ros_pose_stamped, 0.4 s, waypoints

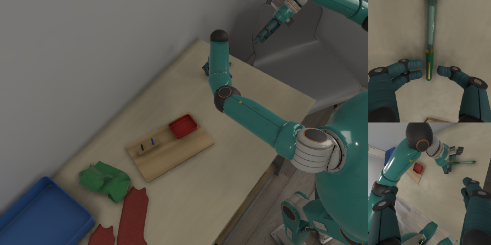R 562 35 1018, 8 74 -67, 46 -62 -63, 126, tips 0 -75 146, 12 74 147, -12 74 147. L 654 152 770, -1 0 -100, -93 -36 1, 25, tips 0 22 129, 12 -21 131, -12 -21 131. Base. Camera -163 768 2010, 48 -25 -84, -52 -85 -4
right_pose: {position: {x: 0.5623, y: 0.0352, z: 1.0175}, orientation: {x: -0.891, y: -0.203, z: -0.134, w: 0.384}}
right_gripper: {position: 0.1261}
right_thumb: {thumb_x: 0.0000, thumb_y: -0.0750, thumb_z: 0.1455}
right_index: {index_x: 0.0115, index_y: 0.0737, index_z: 0.1467}
right_middle: {middle_x: -0.0115, middle_y: 0.0738, middle_z: 0.1467}
left_pose: {position: {x: 0.6536, y: 0.1517, z: 0.7698}, orientation: {x: 0.826, y: -0.563, z: -0.002, w: 0.003}}
left_gripper: {position: 0.0255}
left_thumb: {thumb_x: 0.0000, thumb_y: 0.0218, thumb_z: 0.1292}
left_index: {index_x: 0.0115, index_y: -0.0208, index_z: 0.1305}
left_middle: {middle_x: -0.0115, middle_y: -0.0208, middle_z: 0.1306}
base: {forward: 0.0000, left: 0.0000, turn_left: 0.000}

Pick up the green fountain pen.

right_pose: {position: {x: 0.5622, y: 0.0351, z: 1.0177}, orientation: {x: -0.891, y: -0.203, z: -0.135, w: 0.384}}
right_thumb: {thumb_x: 0.0000, thumb_y: -0.0749, thumb_z: 0.1456}
right_index: {index_x: 0.0115, index_y: 0.0736, index_z: 0.1468}
right_middle: {middle_x: -0.0115, middle_y: 0.0736, middle_z: 0.1468}
left_pose: {position: {x: 0.6532, y: 0.1507, z: 0.7588}, orientation: {x: 0.827, y: -0.563, z: -0.001, w: 0.003}}
left_gripper: {position: 0.0259}
left_thumb: {thumb_x: 0.0000, thumb_y: 0.0219, thumb_z: 0.1293}
left_index: {index_x: 0.0115, index_y: -0.0211, index_z: 0.1307}
left_middle: {middle_x: -0.0115, middle_y: -0.0211, middle_z: 0.1307}
base: {forward: -0.0001, left: 0.0001, turn_left: 0.000}
